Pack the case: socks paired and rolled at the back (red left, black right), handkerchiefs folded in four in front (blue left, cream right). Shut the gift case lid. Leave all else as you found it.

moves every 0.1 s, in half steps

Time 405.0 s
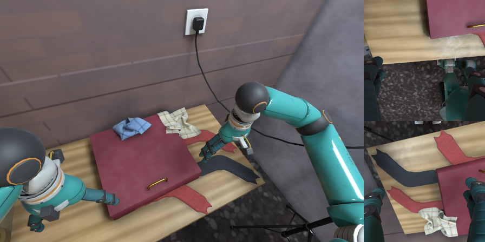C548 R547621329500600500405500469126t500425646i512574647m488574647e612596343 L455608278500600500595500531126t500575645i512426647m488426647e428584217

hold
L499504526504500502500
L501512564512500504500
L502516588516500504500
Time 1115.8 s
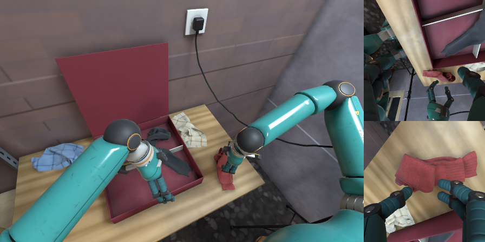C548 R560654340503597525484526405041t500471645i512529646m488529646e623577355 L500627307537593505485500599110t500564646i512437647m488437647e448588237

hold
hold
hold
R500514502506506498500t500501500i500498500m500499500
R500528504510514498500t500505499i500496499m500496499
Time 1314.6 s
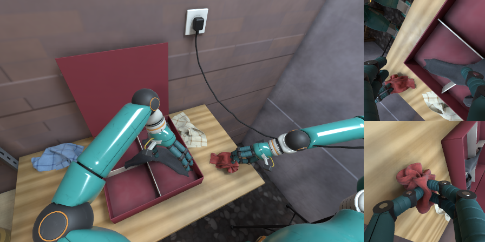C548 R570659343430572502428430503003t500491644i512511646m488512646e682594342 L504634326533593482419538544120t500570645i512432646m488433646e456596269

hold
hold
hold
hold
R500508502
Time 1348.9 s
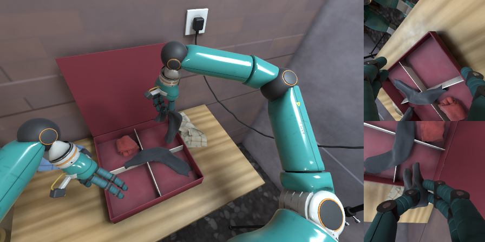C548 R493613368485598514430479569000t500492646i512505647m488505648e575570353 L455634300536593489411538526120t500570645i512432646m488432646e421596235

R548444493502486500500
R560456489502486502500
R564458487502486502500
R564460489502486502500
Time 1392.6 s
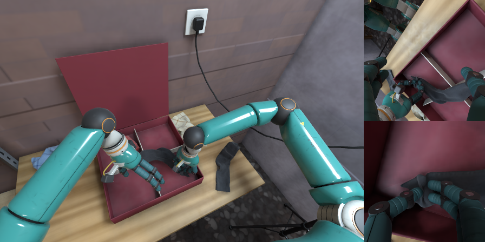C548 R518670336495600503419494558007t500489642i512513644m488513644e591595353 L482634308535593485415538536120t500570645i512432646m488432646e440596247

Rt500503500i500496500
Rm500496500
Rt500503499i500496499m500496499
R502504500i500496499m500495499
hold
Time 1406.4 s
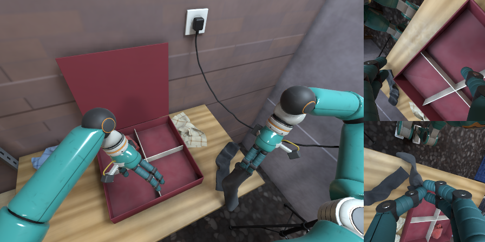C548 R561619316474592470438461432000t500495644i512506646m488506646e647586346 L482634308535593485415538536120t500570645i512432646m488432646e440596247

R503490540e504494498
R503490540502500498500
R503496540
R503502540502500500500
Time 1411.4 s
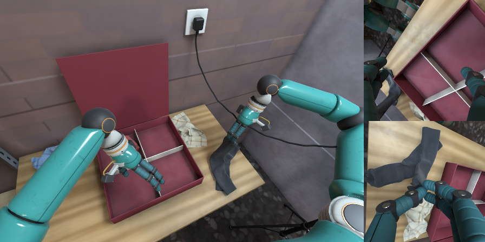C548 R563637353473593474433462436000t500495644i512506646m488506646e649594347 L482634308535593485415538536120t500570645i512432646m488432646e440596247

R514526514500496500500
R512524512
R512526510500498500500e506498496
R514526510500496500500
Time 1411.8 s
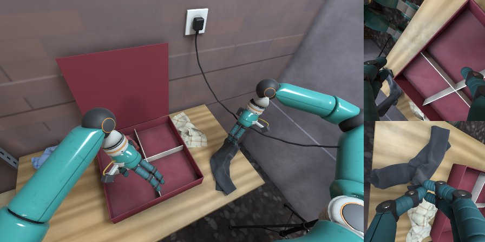C548 R565642355474593473434462435000t500495644i512506646m488506646e651595346 L482634308535593485415538536120t500570645i512432646m488432646e440595247

R514526512
R514528514500498500500
R514526514
R514526514502498500500
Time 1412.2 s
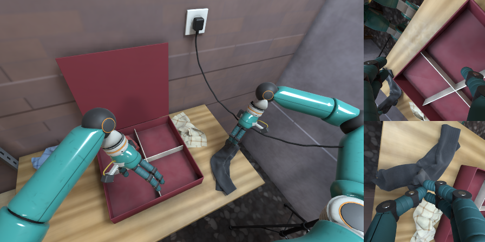C548 R568647358474593473436462434000t500495644i512506646m488506646e652596345 L482634308535593485415538536120t500570645i512432646m488432646e440595247

R512526512
R512524512500498500500
R512524512500496500500
R512526512
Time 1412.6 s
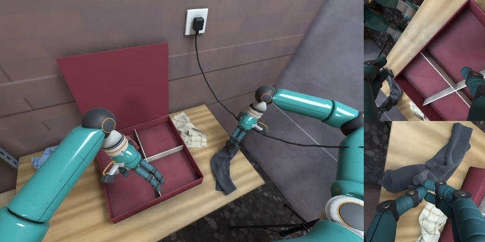C548 R571653361474593473437462432000t500495644i512506646m488506646e653597345 L482634308535593485415538536120t500570645i512432646m488432646e440595247

R512526512
R512526512500498500500
R512524512
R512524512500498500500
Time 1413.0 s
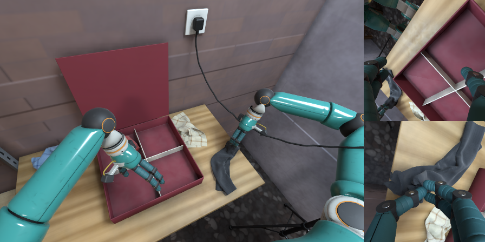C548 R573659363475593472438462431000t500495644i512506646m488506646e654599345 L482634308535593485415538536120t500570645i512432646m488432646e440595247

R508516508
R502506504
hold
hold
R504506504502500498500
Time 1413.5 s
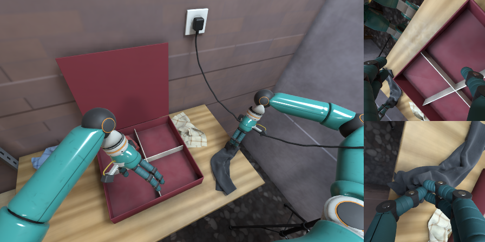C548 R574661365475593472438462431000t500495644i512506646m488506646e654599345 L482634308535593485415538536120t500570645i512432646m488432646e440595247

R510510508504500496500
R512512510504500496500
R512510510504500496500
R512510510504500496500
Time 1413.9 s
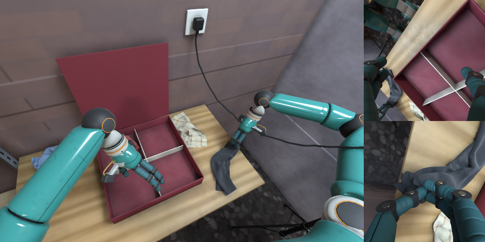C548 R577663367477594475437466430000t500495644i512506646m488506646e654600345 L482634308535593485415538536120t500570645i512432646m488432646e440595247

R512510512506500494500
R512512512508500492500
R510512510510500492500
R512514510510500492500
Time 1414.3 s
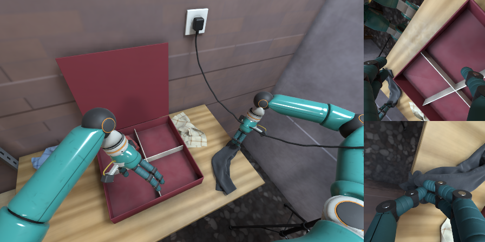C548 R579666369482596480436473428000t500495644i512506646m488506646e654600345 L482634308535593485415538536120t500570645i512432646m488432646e440595247

R512514510510500492500
R504514504508500492500
R498512498506500492500
R496508498504500496500
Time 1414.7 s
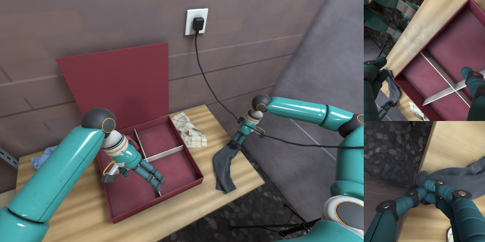C548 R580669370488598486434482427000t500495644i512506646m488506646e654601345 L482634308535593485415538536120t500570645i512432646m488432646e440595247

hold
hold
hold
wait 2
R500500498504500496500t500506498i500494498m500494498
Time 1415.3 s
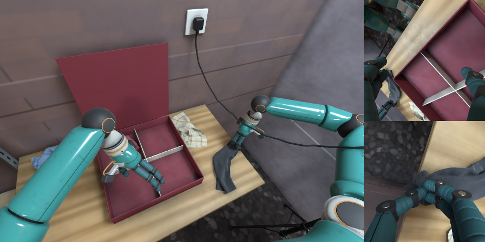C548 R580669370488598487434482427000t500495644i512506646m488506646e654601345 L482634308535593485415538536120t500570645i512432646m488432646e440595247

R498496496506500494500t500502499i500498499m500497499
R494488492504500496500t500489501i500509500m500509500
R494480492504500496500t500492502i500505501m500505501
R492476490504500496500t500484502i500514501m500513501
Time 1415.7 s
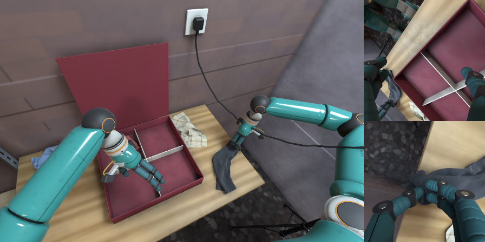C548 R580667369491599490434487426002t500491644i512509646m488509646e653600346 L482634308535593485415538536120t500570645i512432646m488432646e440595247

R490476490504500496500t500494501i500506501m500505501
R490476488t500489500i500512500m500511500e492486502
R488478488502500498500t500497500i500503500m500504500
R488478488504500496500t500492500i500508500m500508500
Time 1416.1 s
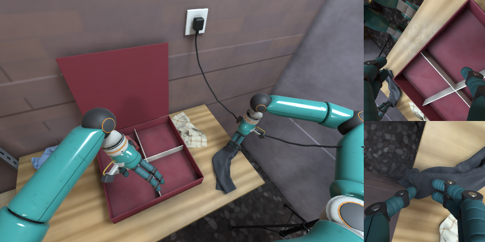C548 R577661367494600493434491426026t500478646i512521647m488521647e651598346 L482634308535593485415538536120t500570645i512432646m488432646e440595247

R488482488t500495500i500505500
R492490492
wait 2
R500500500
R500502500
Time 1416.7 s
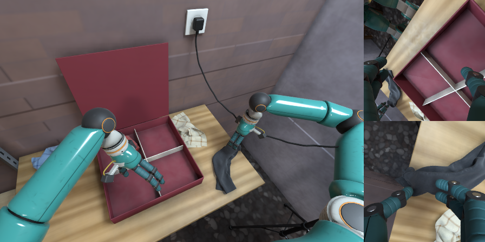C548 R576659365495600494434493426036t500473646i512526647m488526647e650597347 L482634308535593485415538536120t500570645i512432646m488432646e440595247

R498510498504506498500
R496520496506512494500m500501500
R496526496506514494500
R496526496504512494500
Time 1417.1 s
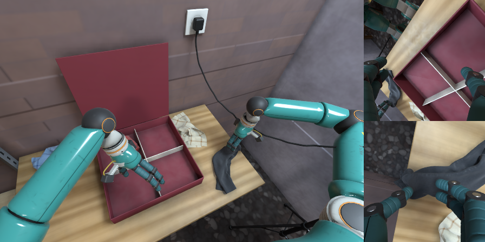C548 R575662364498600498428497430036t500473646i512526647m488526647e649598348 L482634308535593485415538536120t500570645i512432646m488432646e440595247

R496526496502508496500
R496526498
R498526498
R498524496500500502500
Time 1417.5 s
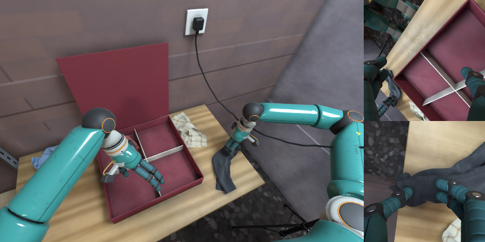C548 R575668364500600499426499433036t500473646i512526647m488526647e647601349 L482634308535593485415538536120t500570645i512432646m488432646e440595247

R498514496
hold
hold
hold
R496504496498500502500t500501500i500499500m500499500
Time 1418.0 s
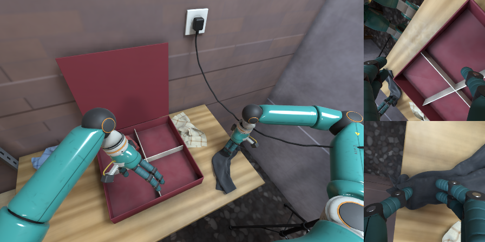C548 R574670364499600499426499433037t500472646i512526647m488526647e647601349 L482634308535593485415538536120t500570645i512432646m488432646e440595247

R494504494t500505499i500496499m500496499
R492504492496500502500t500510497i500493498m500492498
R490504492496498504500t500512497i500491498m500491498
R492504492i500493498m500493498
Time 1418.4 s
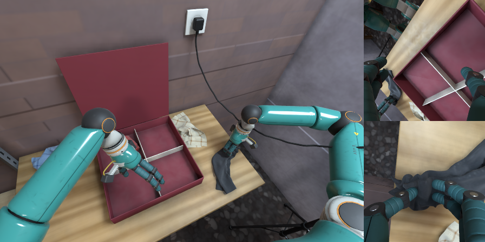C548 R573670362497600498426496433019t500482643i512519645m488519645e647602349 L482634308535593485415538536120t500570645i512432646m488432646e440595247

R494502494498500502500t500506499i500494499m500494499
R496502496t500504499i500495499m500495499
Rt500504500i500496500
Rt500504500i500496500m500497500
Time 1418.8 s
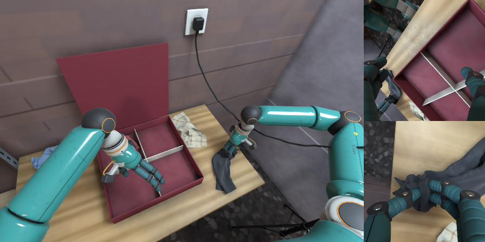C548 R572670361497600497426496433010t500487642i512514644m488514644e647602349 L482634308535593485415538536120t500570645i512432646m488432646e440595247

Rm500497500
Rt500503500i500496500m500496500
Rt500503500m500496500
Rt500504499i500496499m500496499
Rt500504499i500496499m500496499
Rt500504499i500496499m500496499
Rt500504499
R498500500498500502500i500496499m500496499
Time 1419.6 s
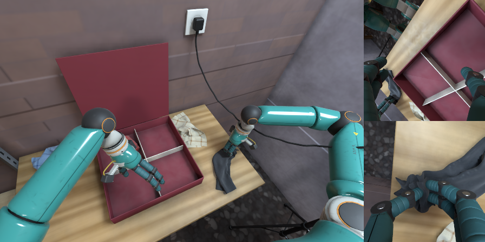C548 R572670361497600497426495433003t500490643i512510645m488510645e647602349 L482634308535593485415538536120t500570645i512432646m488432646e440595247

R498492498496498504500t500505499
R496482498494496508500i500495499m500496499
R496476498492496510500t500505498m500495499
R496476498492496510500t500506498
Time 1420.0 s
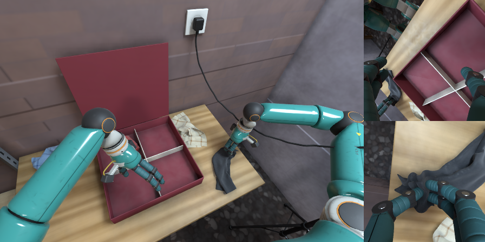C548 R571667361492599492428489432002t500491643i512509645m488510645e648601348 L482634308535593485415538536120t500570645i512432646m488432646e440595247

R496480498488498514500i500494498m500494498
R496484498482498518500
R498486498480500520500
R496486498482500520500t500507497
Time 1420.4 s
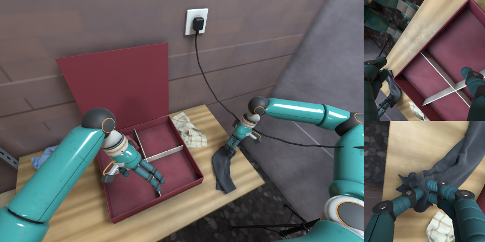C548 R570663360482597482431475433001t500491644i512509645m488509645e652600346 L482634308535593485415538536120t500570645i512432646m488432646e440595247

R494486494482500520500i500494498
R494488494482500520500
R496492496482500520500m500494498
R496494498482500520500
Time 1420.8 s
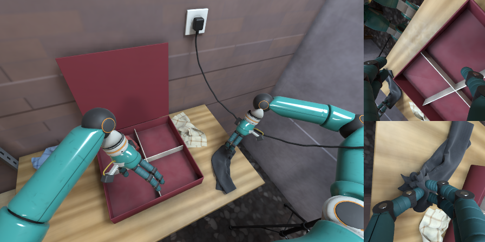C548 R569660359468590469436456437001t500491643i512509646m488509645e655600345 L482634308535593485415538536120t500570645i512432646m488432646e440595247

R496496498482500518500
R496496498484500518500
R496496496484500518500e502500498
R496498496484500516500
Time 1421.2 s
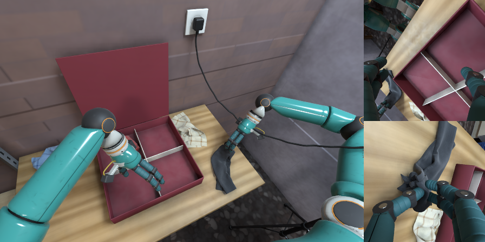C548 R568659357455578457444438445000t500492643i512509646m488509646e656601344 L482634308535593485415538536120t500570645i512432646m488432646e440596247

R496498498490500510500
hold
hold
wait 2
R502502498
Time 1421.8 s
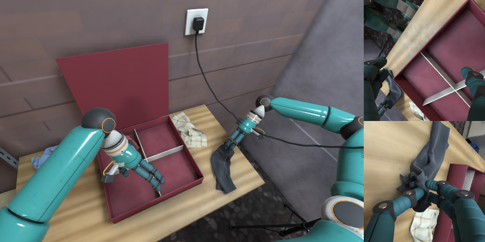C548 R567659357452574453447433448000t500492643i512509646m488509646e656602344 L482634308535593485415538536120t500570645i512432646m488432646e440596247

hold
hold
hold
R500502498490500510500
R500504498482500520500
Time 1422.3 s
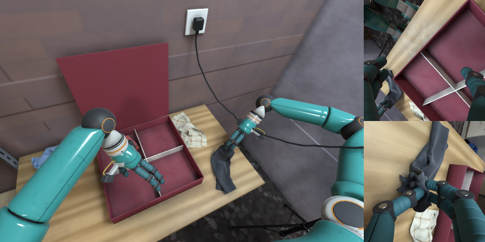C548 R567659357451573452447432449000t500492643i512509646m488509646e657602344 L482634308535593485415538536120t500570645i512432646m488432646e440596247

R500506500477500523500
R500506502480500522500
R502512502486500516500
R502516502492500508500
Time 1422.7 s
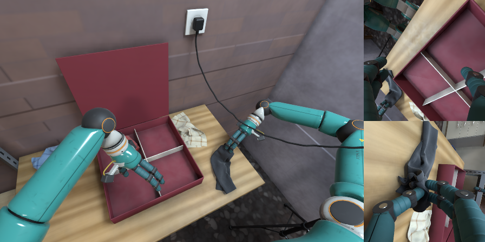C548 R567660357441556442460417461000t500492643i512509646m488509646e657607344 L482634308535593485415538536120t500570645i512432646m488432646e440596247

R504518504496500504500
R504518504498500502500
R506514506
R510508508
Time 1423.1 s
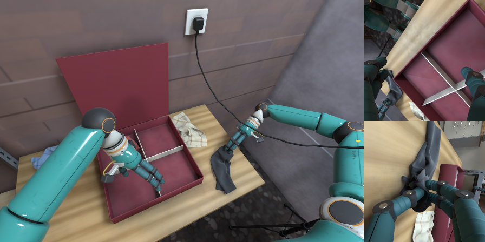C548 R568664358439553441462415463000t500492643i512509646m488509646e656609345 L482634308535593485415538536120t500570645i512432646m488432646e440596247

R512506510
R510506510
R510506510
R512506510
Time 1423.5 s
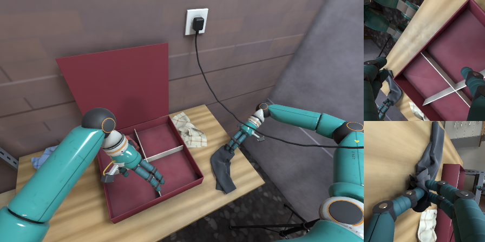C548 R570665360439553441462415463000t500492643i512509646m488509646e656610345 L482634308535593485415538536120t500570645i512432646m488432646e440596247

R514506512
R514508514502500498500
R514508514504500496500
R514508514504500496500
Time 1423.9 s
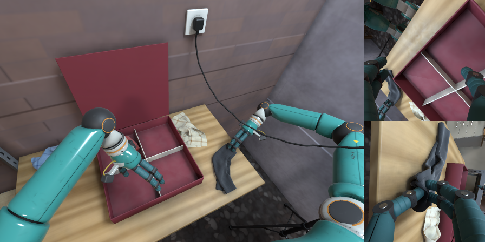C548 R573667363440555442461416462000t500492643i512509646m488509646e656610345 L482634308535593485415538536120t500570645i512432646m488432646e440596247

R514508512504500496500
R514506512
R512504512502500496500
R510504510504500496500
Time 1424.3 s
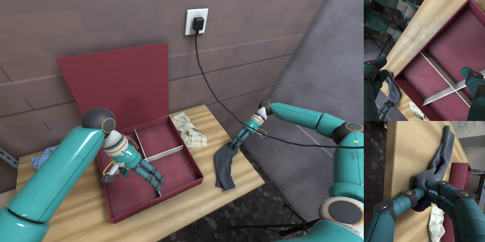C548 R576668365442558443459418460000t500492643i512509646m488509646e656611345 L482634308535593485415538536120t500570645i512432646m488432646e440596247

R506504506
hold
R500500500
hold
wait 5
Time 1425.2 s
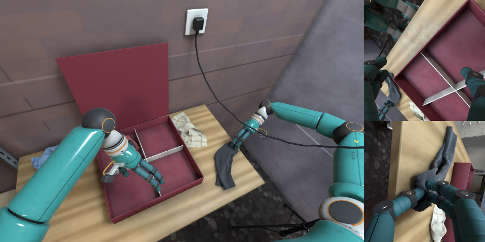C548 R577668366442559444458419459000t500492643i512509646m488509646e656610345 L482634308535593485415538536120t500570645i512432646m488432646e440596247

R500498502508500492500
R500498502514500484500t500506498
R500498500518500480500t500505498
R500500500518500480500i500495498m500495498e502474496 Le500502500
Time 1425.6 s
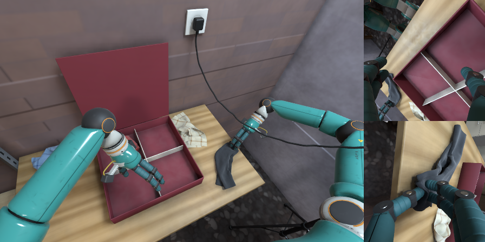C548 R577668367449571451449429451000t500492644i512509646m488509646e657607344 L482634308535593485415538536120t500570645i512432646m488432646e440596247

R500500502518500482500t500503499i500497499m500497499
R500500502518500482500t500498501i500501500m500501500
R500500500518500480500t500495502i500504501m500504501
R500498502518500480500t500492502i500506501m500506501
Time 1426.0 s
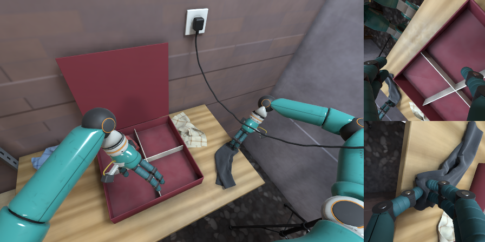C548 R577669367460583461440445442006t500488645i512511646m488512646e657603344 L482634308535593485415538536120t500570645i512432646m488432646e440596247

R500498502520500478500t500491501i500508501m500507501
R502500502520500478500t500495500i500504500m500504500
R502500502523500477500t500495500i500506500m500506500
R502496502522500479500i500503500m500503500
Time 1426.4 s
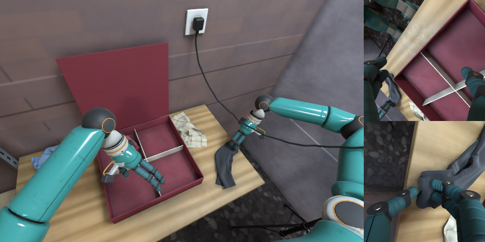C548 R578669368475594476433466435021t500480646i512518647m488518647e656601344 L482634308535593485415538536120t500570645i512432646m488432646e440596247

R500486500516500482500t500496500i500505500m500505500
R500476498512500486500
R496470498510500490500t500496500i500504500m500504500
R496470496510500490500m500503500
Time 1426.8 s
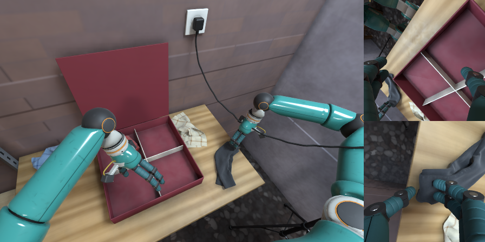C548 R578664368484597484430477432028t500477646i512522647m488522647e655599345 L482634308535593485415538536120t500570645i512432646m488432646e440596247

R492478490508496490500t500497500i500503500m500503500
R486486486508494492500t500497500i500503500m500503500
R484488484508494492500
R484486484508494492500t500497500i500503500m500503500
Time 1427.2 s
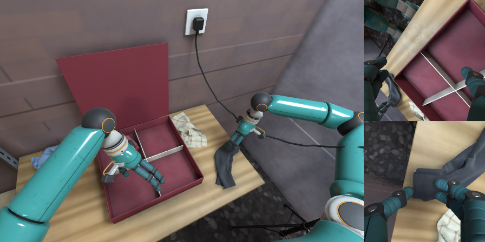C548 R576661365491599491431487429035t500473646i512525647m488525647e652599346 L482634308535593485415538536120t500570645i512432646m488432646e440596247

R484486484508494492500e480492510
R484488484506494492500
R490492490504496494500
hold
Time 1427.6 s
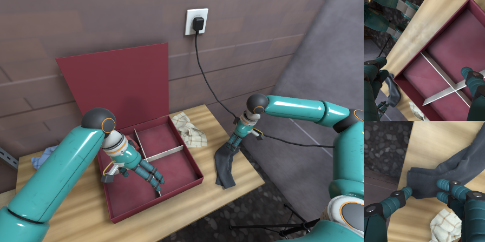C548 R573658362496600496434494425039t500471646i512528647m488528647e648598348 L482634308535593485415538536120t500570645i512432646m488432646e440596247

hold
R494510498504502496500
R488520496508504492500t500501500i500499500m500499500
R486524494510504490500
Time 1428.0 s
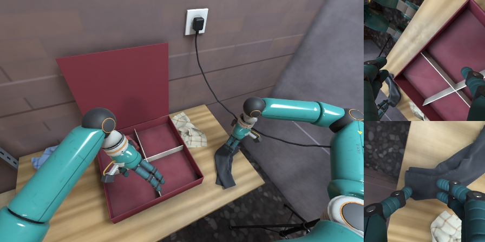C548 R572661362500600500432500427039t500472646i512527647m488527647e646599349 L482634308535593485415538536120t500570645i512432646m488432646e440596247

R486524494510506490500
R492522496
R496520500504502498500
R498520500502504498500
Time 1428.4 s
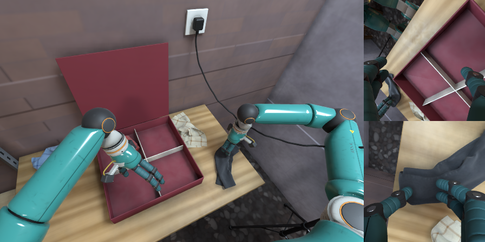C548 R570665361504600504430505428038t500472646i512527647m488527647e642601351 L482634308535593485415538536120t500570645i512432646m488432646e440596247

R498518500
R498518500500502500500
R498518500502502500500
R498512500
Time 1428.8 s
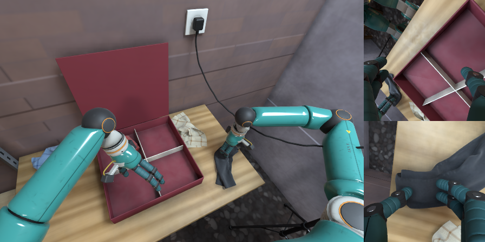C548 R570669361505600505429507430037t500472646i512527647m488527647e641603352 L482634308535593485415538536120t500570645i512432646m488432646e440596247

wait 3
Ri500500499
R498500498t500503500i500498500m500498500
R496502494t500506499i500496499m500496499
R492502492t500509497i500493498m500493498
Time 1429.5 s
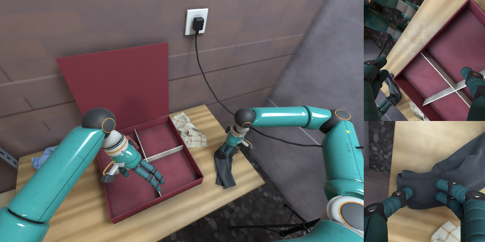C548 R569669361505600505429507430035t500473646i512525647m488526647e641603352 L482634308535593485415538536120t500570645i512432646m488432646e440596247

R490502492500500498500t500512497i500491498m500491498
R490502494t500509497i500492498
R494504494500502502500t500507498i500494499m500494499
R496504496498500502500t500505499i500495499m500495499
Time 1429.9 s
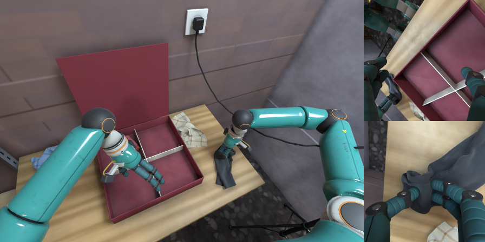C548 R567670359505600505428507431015t500485643i512516644m488517645e639604353 L482634308535593485415538536120t500570645i512432646m488432646e440596247

R498502498498500502500t500505499i500495499m500496499
Rm500496499
Rt500504499
Ri500496500m500496500
Rt500504499
Rt500505499i500495499
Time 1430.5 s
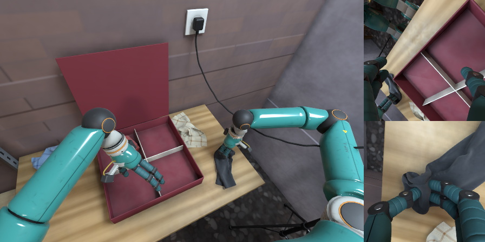C548 R567670359504600504428506431008t500487643i512513645m488513645e639604353 L482634308535593485415538536120t500570645i512432646m488432646e440596247

Rm500496499
Rt500506499i500495499
Rm500495499
Rt500506498i500495499
Rt500506498i500494499
R500496500496500504500t500507498i500494498m500495498
R500486500490500510500
